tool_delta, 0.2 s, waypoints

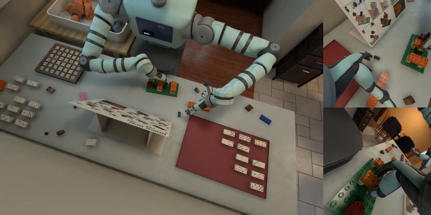R 46 814 498, 2 100 -1, 99 -2 -17, 46, tips 12 10 104, 18 68 105, 4 69 105. L 226 755 358, -1 77 63, 61 -50 62, 81, tips 12 30 90, 18 -110 90, 3 -110 92. Base. Camera 1597, 6 92 39, 100 -6 0

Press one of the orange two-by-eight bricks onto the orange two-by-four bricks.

R500500494500500500501t500500500i500500500m500500500 L499500501501499501500t500500500i500499500m500499499
